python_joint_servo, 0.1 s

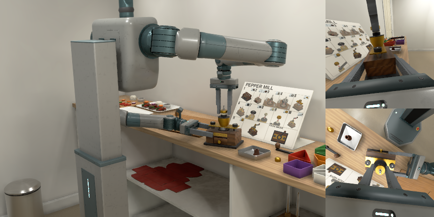R joints 81 34 -96 117 78 -84 -119, 510 -125 168, 0 0 -100, -38 93 0, 42. L joints 8 23 -46 97 109 -21 91, 492 -78 58, 39 -92 -9, -92 -40 0, 100. Torso joints 879. Base. Camera -842 -1400 607, 59 78 -22, 79 -61 -3
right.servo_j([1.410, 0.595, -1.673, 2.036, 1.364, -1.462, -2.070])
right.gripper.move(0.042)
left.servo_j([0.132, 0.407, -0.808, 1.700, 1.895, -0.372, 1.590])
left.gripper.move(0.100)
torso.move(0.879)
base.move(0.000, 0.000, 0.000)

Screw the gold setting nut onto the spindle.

right.servo_j([1.446, 0.591, -1.720, 2.034, 1.377, -1.426, -2.701])
left.servo_j([0.129, 0.404, -0.810, 1.700, 1.889, -0.359, 1.593])
left.gripper.move(0.090)
torso.move(0.880)
